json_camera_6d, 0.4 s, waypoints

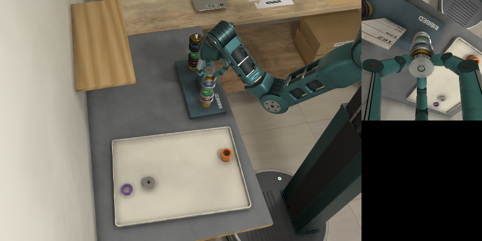R 104 -178 1217, -2 56 83, 17 82 -55, 35, tips 0 -27 152, 23 13 151, -22 13 151. Base. Camera 1124, 2 -56 -83
{"arm": {"position": [0.104, -0.178, 1.217], "rotation": [0.986, -0.130, 0.109, 0.168, 0.820, -0.548], "gripper": 0.035, "thumb": [0.000, -0.027, 0.152], "index": [0.023, 0.013, 0.151], "middle": [-0.022, 0.013, 0.151]}, "base": [0.000, 0.000, 0.000]}

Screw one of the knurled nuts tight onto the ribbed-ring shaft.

{"arm": {"position": [0.104, -0.178, 1.216], "rotation": [0.996, -0.057, 0.063, 0.083, 0.827, -0.556], "gripper": 0.020, "thumb": [0.000, -0.007, 0.143], "index": [-0.001, -0.002, 0.138], "middle": [0.000, -0.001, 0.139]}, "base": [0.000, 0.000, -0.001]}
